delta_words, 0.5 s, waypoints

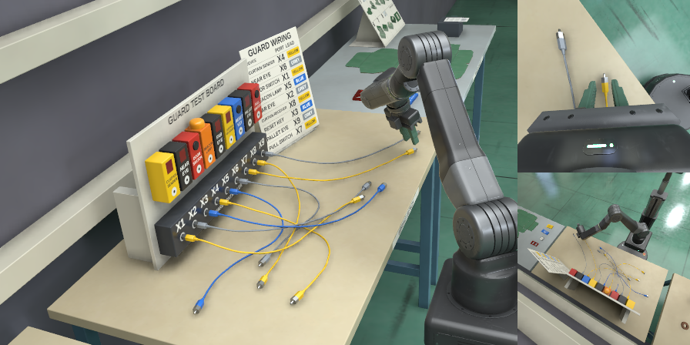R 398 861 1791, 32 93 20, 52 0 -85, 28. Base. Camera 914, -5 46 89, 100 10 0

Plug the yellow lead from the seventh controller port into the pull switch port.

R left 2 down 35 near 2 tipaway 0 B500500500
